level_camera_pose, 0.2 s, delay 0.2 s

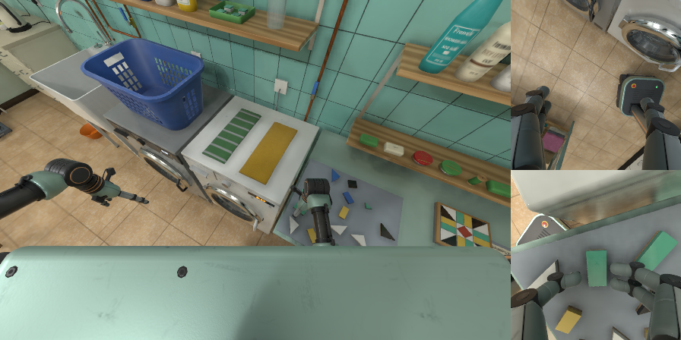R 210 773 239, 0 100 0, 68 0 74, 36, tips 0 -27 130, 12 26 131, -12 26 131. L -510 644 227, 0 100 0, 100 0 0, 126, tips 0 75 145, 12 -74 147, -12 -74 147. Base. Camera 801, 0 87 50, 100 0 0
R553693310500600500568500574036t500500500i500500500m500500500 L373661307500600500600500500126t500500500i500500500m500500500 B500500500

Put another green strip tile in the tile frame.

R553697310500600500568500573036
